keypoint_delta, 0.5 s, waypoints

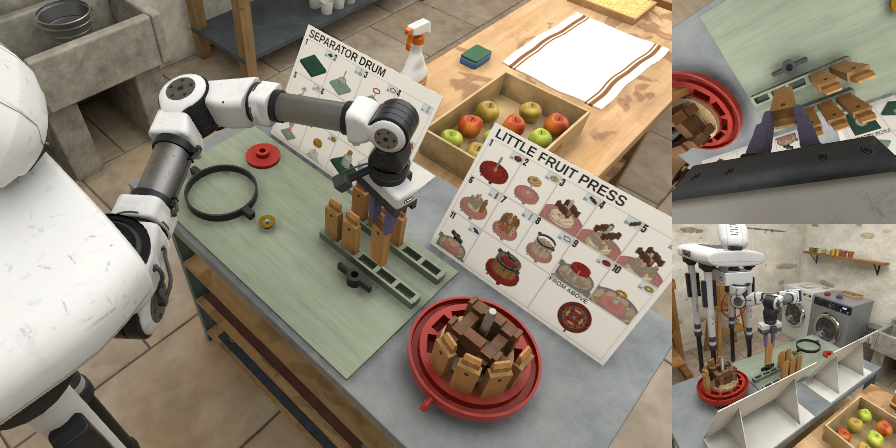R 98 732 644, 0 100 0, -58 0 81, 29. Base. Camera 931, 1 75 66, 100 -2 0

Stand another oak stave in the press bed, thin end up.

R562484379473501521528500481 B500500500
